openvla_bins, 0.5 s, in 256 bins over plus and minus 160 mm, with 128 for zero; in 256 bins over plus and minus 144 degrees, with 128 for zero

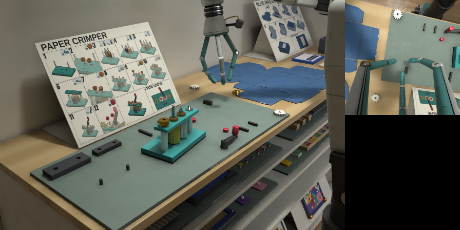R 163 -117 1225, 16 96 24, -87 25 -42, 42, tips 0 -27 199, 24 13 200, -24 14 200. Base. Camera 485, -1 -92 -40

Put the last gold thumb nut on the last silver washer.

164 122 200 125 119 123 61 128 128 128 128 128 128 128 128 128 128 128 128
